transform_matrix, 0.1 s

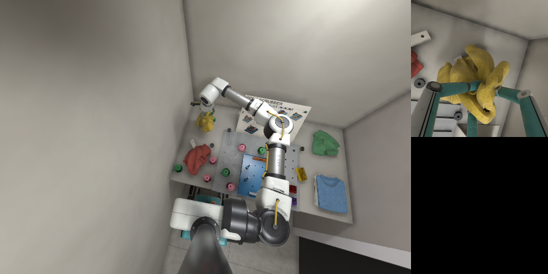R 620 107 977, 22 10 -97, 92 -35 17, 11, tips 0 2 196, -12 12 193, -14 -9 198. Base. Camera 45 6 1920, 40 7 -92, 16 -99 0
matrix: 0.317 0.923 0.219 0.620 0.933 -0.345 0.104 0.107 0.172 0.171 -0.970 0.977; gripper: 0.011; thumb: 0.000 0.002 0.196; index: -0.012 0.012 0.193; middle: -0.014 -0.009 0.198
base: 0.000 0.000 0.000

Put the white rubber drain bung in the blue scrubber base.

matrix: 0.292 0.931 0.216 0.622 0.942 -0.320 0.103 0.106 0.165 0.174 -0.971 0.966; gripper: 0.038; thumb: 0.000 0.021 0.186; index: -0.023 -0.014 0.182; middle: 0.024 -0.013 0.181
